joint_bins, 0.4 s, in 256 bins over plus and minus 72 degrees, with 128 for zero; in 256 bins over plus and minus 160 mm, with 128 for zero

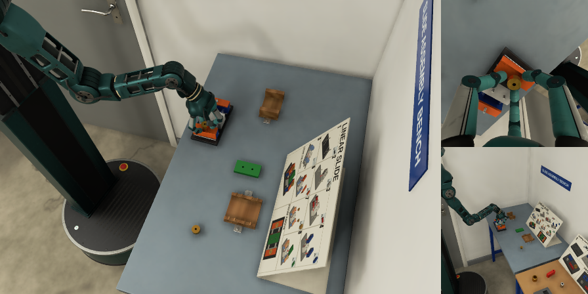R joints -31 17 86 -9 -63 -167, 489 225 73, 1 0 -100, -95 -32 -1, 33, tips 0 -25 152, 22 12 152, -22 12 152. Torso joints 844. Base. Camera 972 -387 1128, -31 44 -84, 87 49 -6

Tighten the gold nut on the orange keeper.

128 129 127 126 127 131 43 128 131 128 125 126 128 131 127 128 128 128 128 128
